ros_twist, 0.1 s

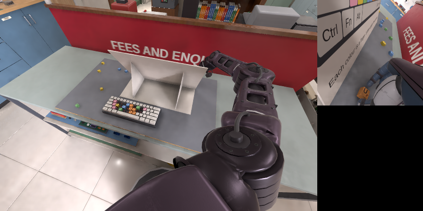R 468 -519 28, -1 0 -100, 86 51 -1, 15, tips 13 20 104, 12 58 106, 6 37 62, -8 34 55, -18 33 50. Base. Head -34 54. Camera 111 -44 545, 49 -32 -81, -55 -83 0

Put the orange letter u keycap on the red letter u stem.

twist: {linear: {x: 0.000, y: 0.000, z: 0.000}, angular: {x: 0.00, y: 0.00, z: 0.00}}
gripper: {position: 0.007}
thumb: {thumb_x: 0.000, thumb_y: 0.025, thumb_z: 0.000}
index: {index_x: 0.006, index_y: -0.029, index_z: 0.000}
middle: {middle_x: 0.000, middle_y: 0.000, middle_z: 0.000}
ring: {ring_x: 0.000, ring_y: 0.000, ring_z: 0.000}
little: {little_x: 0.000, little_y: 0.000, little_z: 0.000}
cmd_vel: {linear: {x: 0.000, y: 0.000}, angular: {z: 0.00}}
head: {pan: 0.00, tilt: 0.00}
